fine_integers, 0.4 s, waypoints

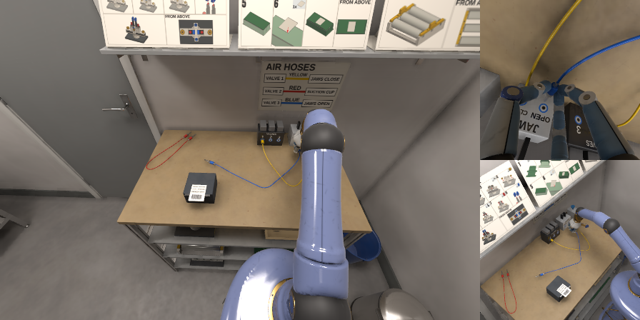R 711 -112 48, 31 1 -95, 5 100 3, 7, tips 0 -24 146, 5 1 147, -6 1 147. Base. Camera 20 154 694, 68 3 -73, 4 -100 0
71138,-11160,4812,811,28266,274,740,0,-2428,14615,473,88,14711,-592,108,14738,0,0,0

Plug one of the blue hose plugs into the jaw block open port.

71942,-10834,5073,804,28255,274,1083,0,-1488,14287,-1139,-615,13700,1021,-590,13730,2,1,0
